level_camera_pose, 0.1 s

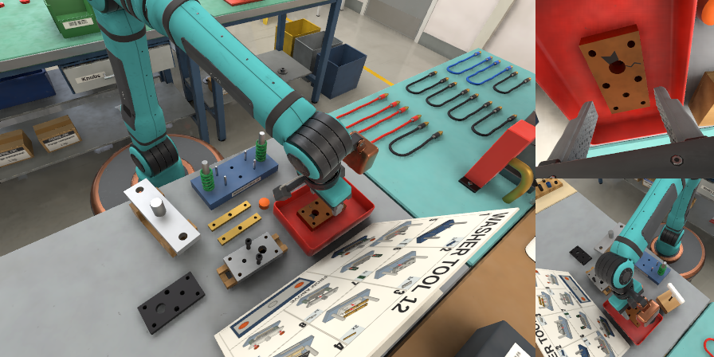R 161 516 366, 29 93 21, -59 0 81, 62. Camera 575, 5 77 63, 100 -6 0
R540629342529593521441500581062

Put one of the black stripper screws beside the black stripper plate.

R538620340528594521441500581026
